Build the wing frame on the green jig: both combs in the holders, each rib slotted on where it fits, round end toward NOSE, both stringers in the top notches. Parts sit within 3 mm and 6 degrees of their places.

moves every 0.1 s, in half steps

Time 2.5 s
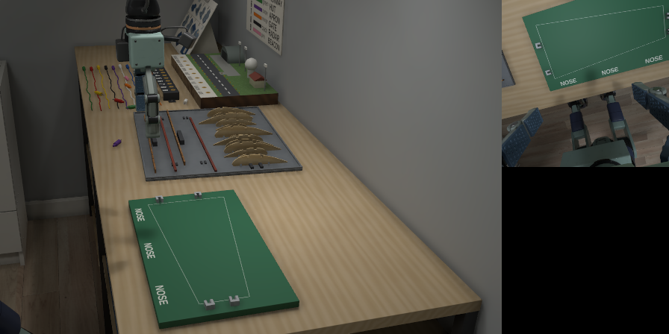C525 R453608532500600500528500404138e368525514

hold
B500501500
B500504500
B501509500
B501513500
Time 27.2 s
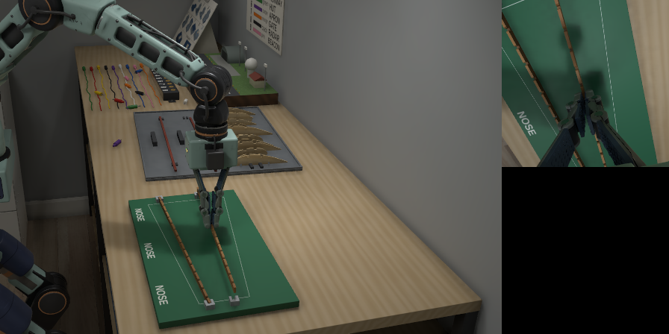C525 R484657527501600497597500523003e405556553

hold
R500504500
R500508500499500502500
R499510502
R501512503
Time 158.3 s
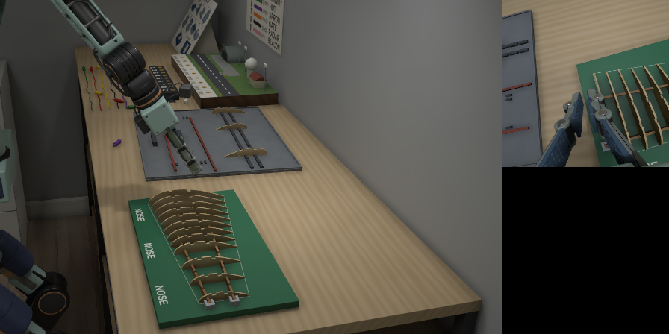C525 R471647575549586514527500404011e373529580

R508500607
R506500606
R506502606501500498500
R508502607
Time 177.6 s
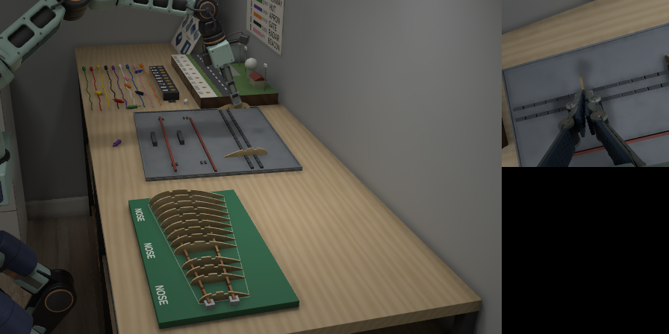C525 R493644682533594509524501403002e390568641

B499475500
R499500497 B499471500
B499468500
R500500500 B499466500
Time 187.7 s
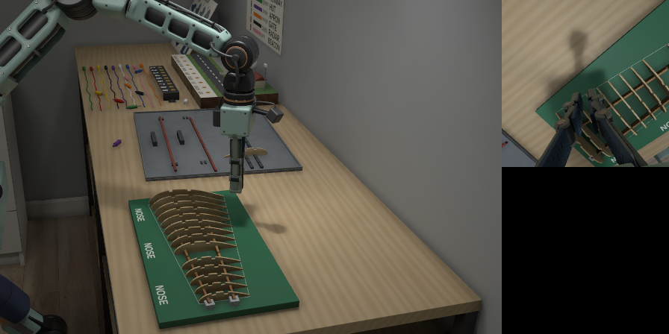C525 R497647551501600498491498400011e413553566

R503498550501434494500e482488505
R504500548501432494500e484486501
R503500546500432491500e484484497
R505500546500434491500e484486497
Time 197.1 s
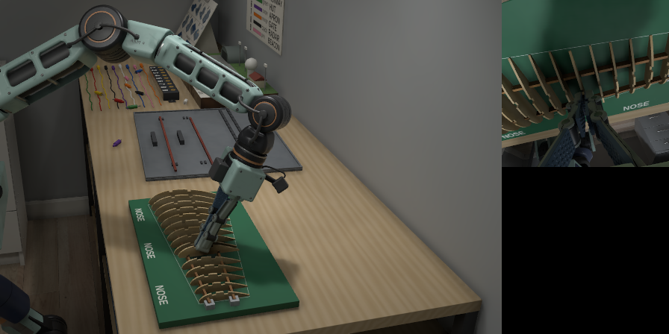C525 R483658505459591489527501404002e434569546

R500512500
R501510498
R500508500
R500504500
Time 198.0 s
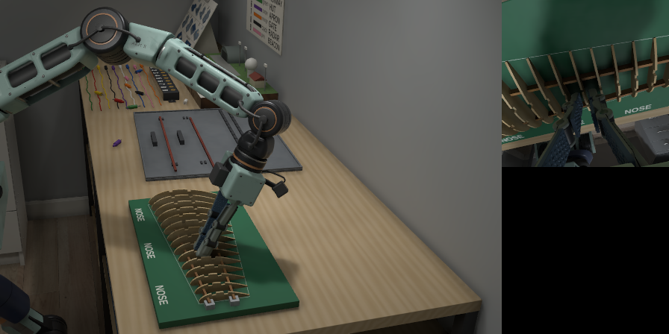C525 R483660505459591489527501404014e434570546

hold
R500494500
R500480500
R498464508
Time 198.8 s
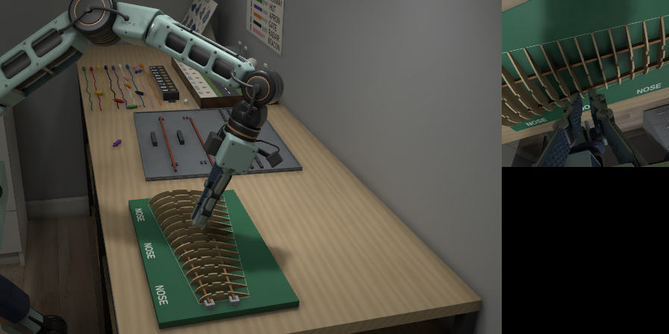C525 R480648518461592491520499402014e428562551

R474490605496524494500
R472494608499528493500
R474496609499532493500
R474496605499534493500e457478542
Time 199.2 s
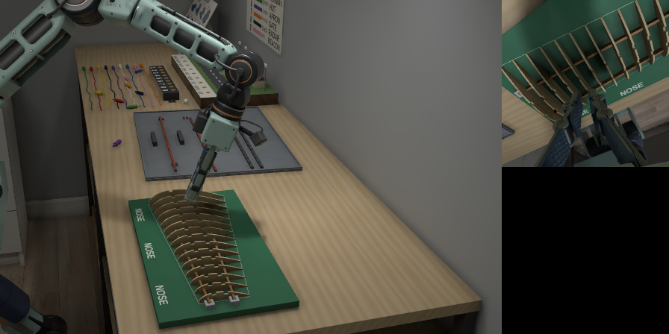C525 R474647541465594497498496400014e418555561

R473498607499534493500e456480544
R473498607501536494500e457480537
R476498601501536494500
R475500598500536496500
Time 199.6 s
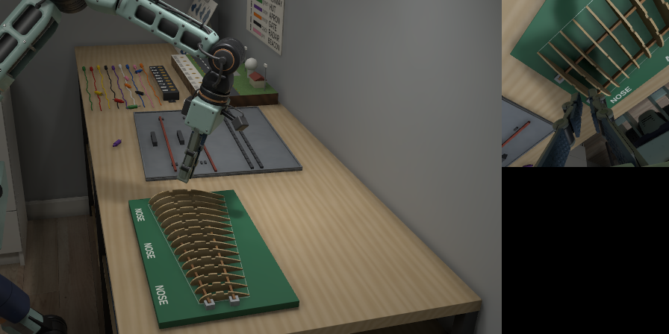C525 R468646564471595505471497404014e408550570

R476500599502538496500
R476500597502538496500
R476500595502538496500
R476502595503536497500e462494526
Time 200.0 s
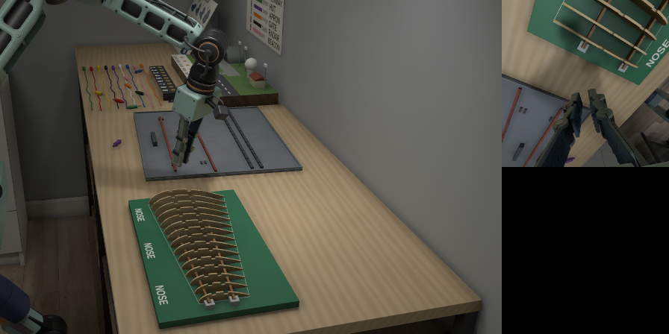C525 R463647585476596514446498416014e399547575

R477502597505538498500e462496529
R477502597504538500500
R476502597504536500500
R473502602504536500500
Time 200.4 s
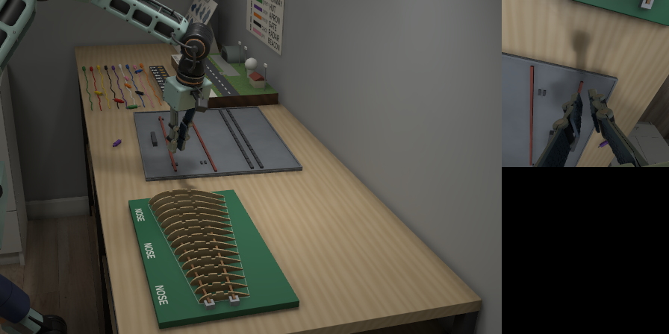C525 R458647606482596522425501434014e392546581

R474502605504538500500
R475504603505536503500e468508527
R475506607507534503500e468512532
R476506606505530503500
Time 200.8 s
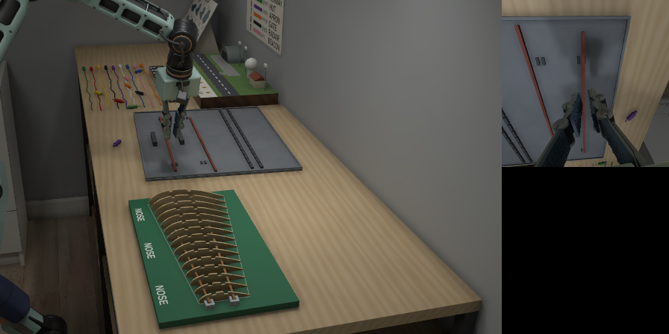C525 R453648626486595529411501454014e384548587

R474506605505530503500
R473508602505526503500
R476514597505522503500
R480522581505518503500
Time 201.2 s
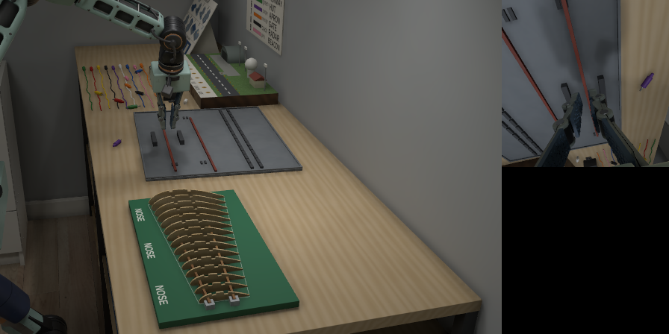C525 R447651651490593535404500473014e380552593

R486530560504512500500e489526528
R491532538504506500500
R495530515
R501520503
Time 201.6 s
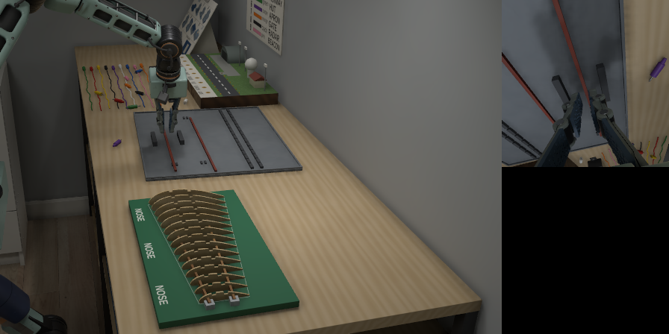C525 R446657658492593537403500477014e379556598

hold
hold
hold
R499506502
R499512502
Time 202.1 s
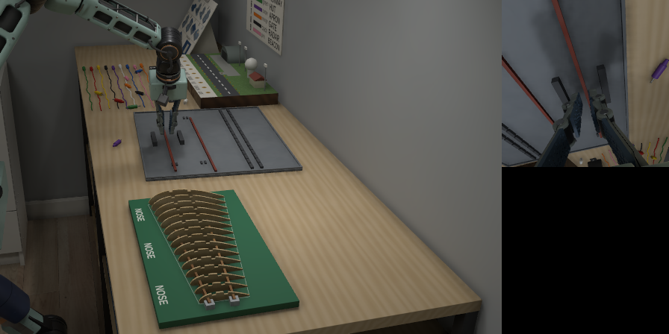C525 R446658658492592537403500477014e379557598

R500518500
R500518500
R500516500
R498512499
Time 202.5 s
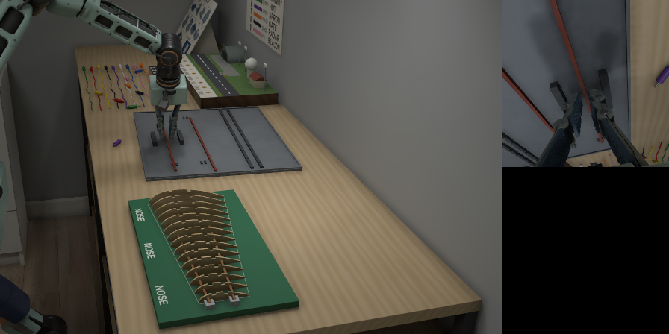C525 R446662658492592537403500477014e380558599

hold
R499502502
hold
hold
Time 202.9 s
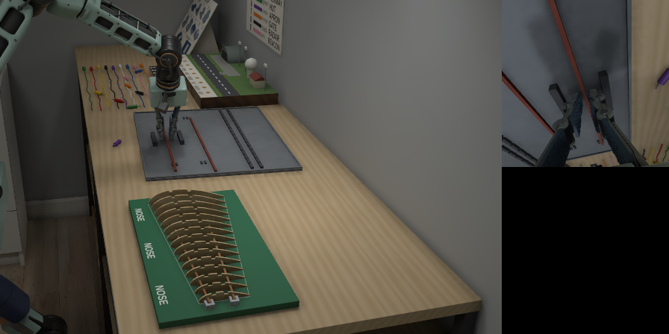C525 R445662658492592537403500477014e380559599

R500500500500500500486
hold
hold
hold
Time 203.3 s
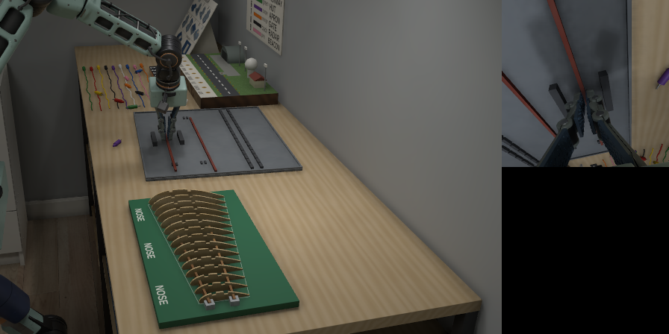C525 R445662658492592537403500477005e380559599

hold
hold
R500498500
R500486500
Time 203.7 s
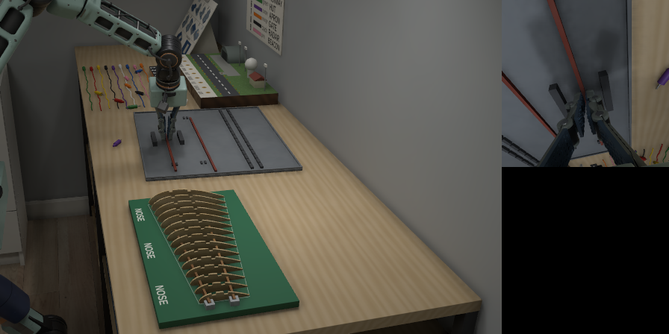C525 R445662658492592537403500477005e380559599

R501472498
R502454486
R505444469
R513442442500498500500e493464468
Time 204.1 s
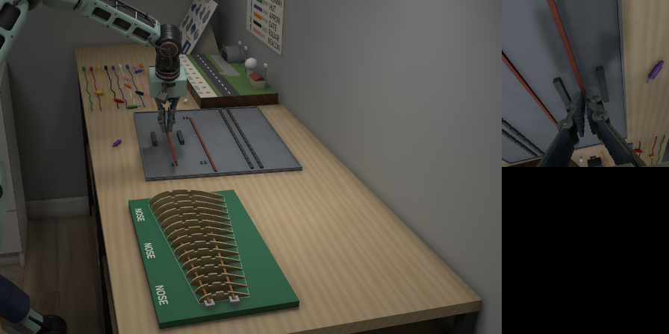C525 R446655656492592537403501477005e378554595

R516450422
R520458408
R521464402499498502500
R521468397
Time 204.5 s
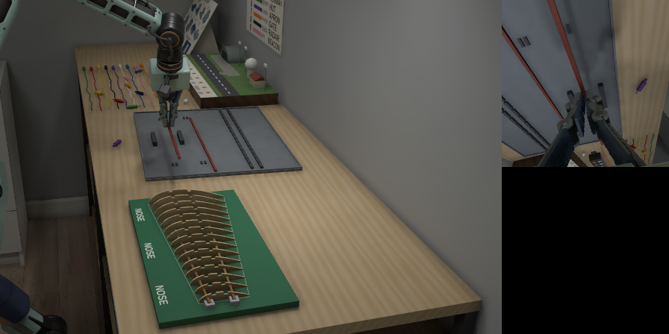C525 R450644636492592538403501476005e379545585

R520470399500498500500e508472458
R520474399e509478462
R522476400499498502500e513482462
R523480398499498502500e519484463
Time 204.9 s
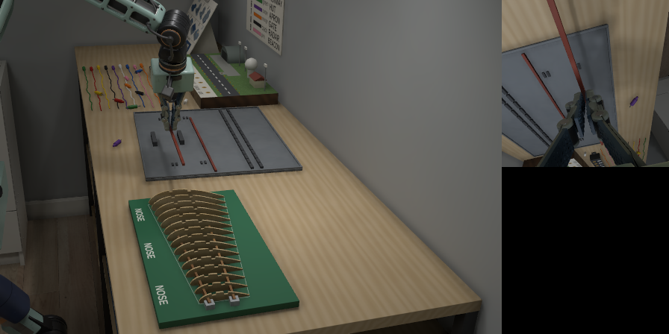C525 R454638614491592538403501475005e380539576

R522482394499496502500e520486465
R521486397e521490468
R523488398502498501500e524494471
R522494395502498501500e529498476
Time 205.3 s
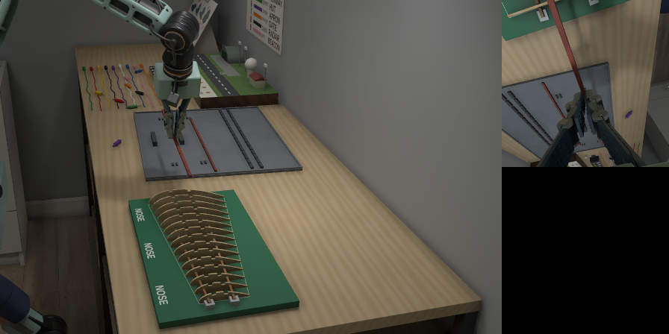C525 R459634591490592539404501473005e385537568

R522498395e533502476
R522502394499498502500e537506477
R522504395e543512478
R522510394500498500500e548514478
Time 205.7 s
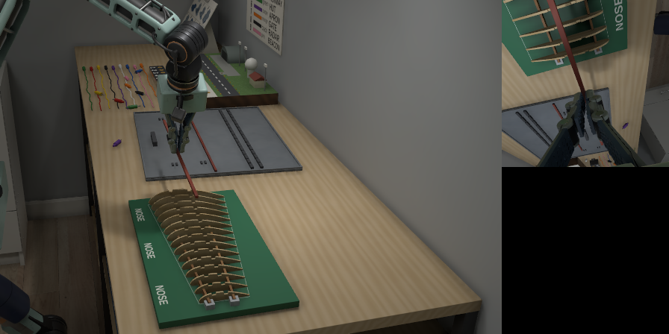C525 R463634571489591539404500472005e393538563

R522512394500496500500e550518477
R522516394e556522475
R523520398500498500500e557524471
R522524400e558528469
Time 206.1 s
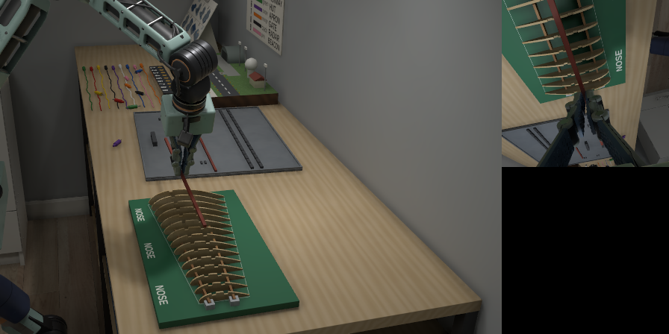C525 R468638545488591540405500470005e405542557

R522528400
R519534405500500500500
R516538422
R512542440
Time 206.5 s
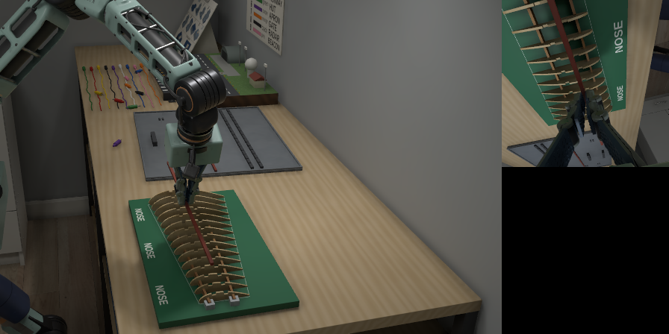C525 R472645525487591540405500469005e418550549

R508542459
R503536479
R502526492
R501514498
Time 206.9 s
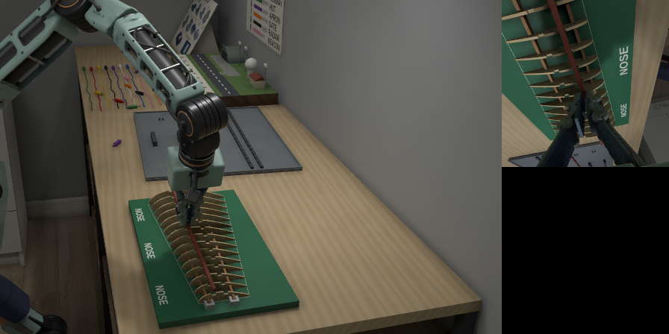C525 R473652519487591540405500470005e422554546

hold
R500500500500498500500
hold
R500500500500500500500
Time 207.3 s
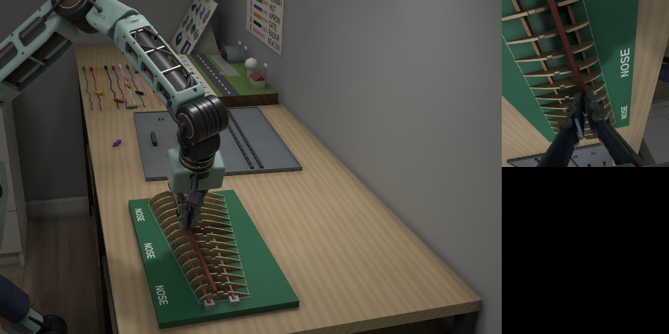C525 R473653519487591540405500469005e423554546

hold
R500504500
R502508501
R502512501
R502510501
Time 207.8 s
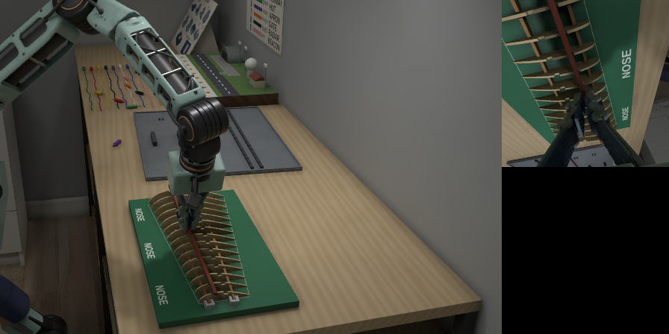C525 R474655519487591540405500469005e423555546

R500510500e504506506
R500508500e504506506
R500506500
hold
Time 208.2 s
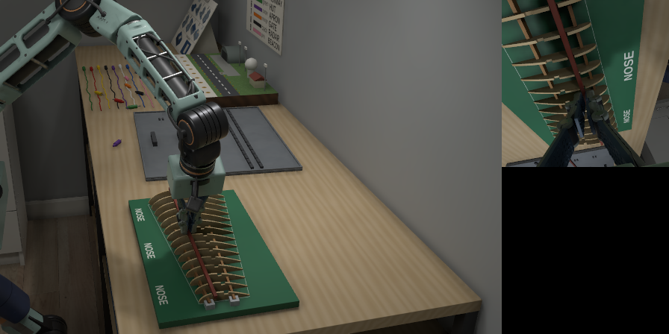C525 R474656519487591540405500469005e424556546

hold
hold
R500500500500500500514
R500500500500500500508
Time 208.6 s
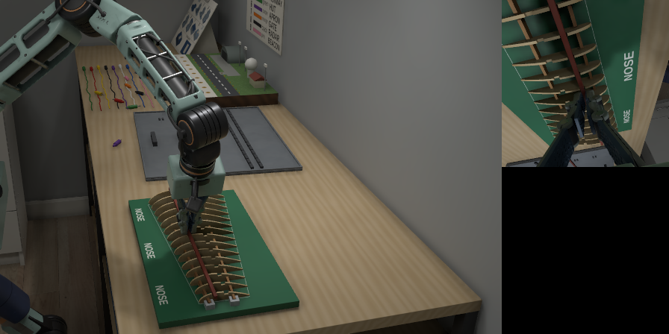C525 R474656519487591540405500469007e424556546

hold
hold
hold
R500488500
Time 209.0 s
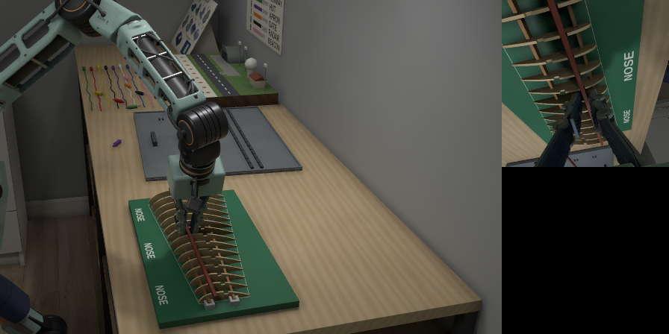C525 R474656519487591540405500469014e424556546

R501474503
R499460522
R498454547
R496462575
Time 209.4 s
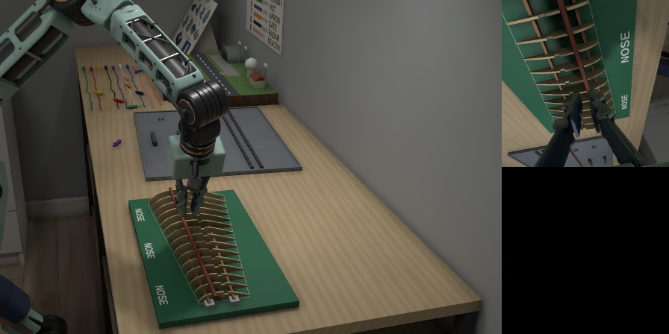C525 R473648526488591540405501469014e419551548

R498476596500502500500e458476549
R497486611e458480553
R497492613e460484550
R496494608500500500500
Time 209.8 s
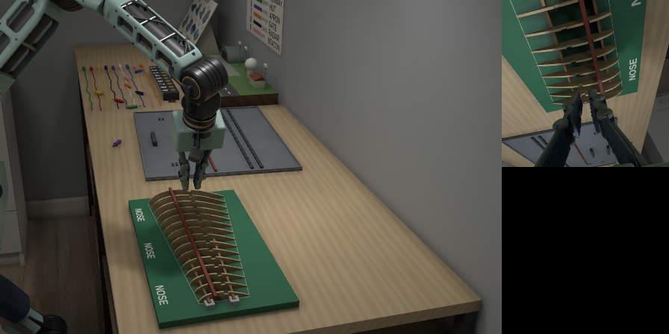C525 R473645550488591539405501470014e411547559

R497496611498502499500
R496496610
R496498610
R496500610500502500500e473504540
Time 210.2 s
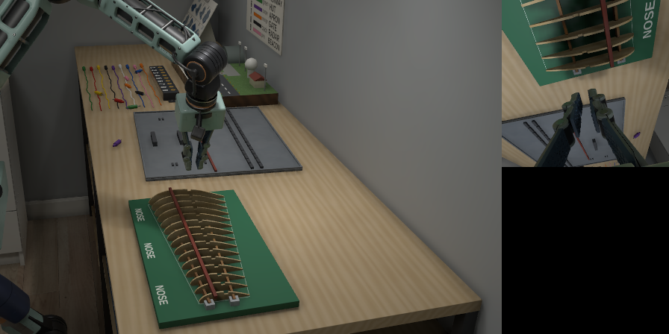C525 R472644571489592538404501471014e403545567

R496500610e474508543
R497502611500502500500
R498504609
R496504610500502500500
